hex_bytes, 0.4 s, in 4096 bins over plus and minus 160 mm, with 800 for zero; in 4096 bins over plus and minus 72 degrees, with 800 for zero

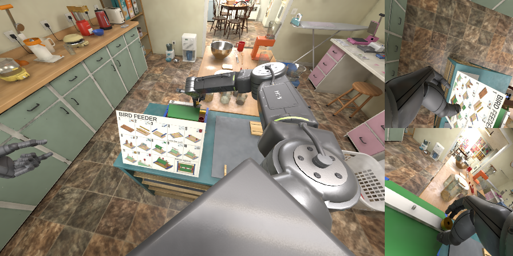R 27 515 593, 0 100 0, 38 0 93, 42, tips 13 12 105, 20 67 105, 5 66 106, -8 34 53, -18 33 47. L -424 328 178, 60 40 69, 32 -91 25, 25, tips 13 -13 105, 13 -66 106, 6 -37 62, -8 -34 56, -18 -33 50. Base. Head -35 52. Camera 683, 0 79 61, 100 0 0

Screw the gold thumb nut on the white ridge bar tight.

8097FE7FD8017FD6867998008008008008008008008008008017FF8117FD7FA814800800800800800800AF4800800800800800800800800800800800800800800800800800800800800
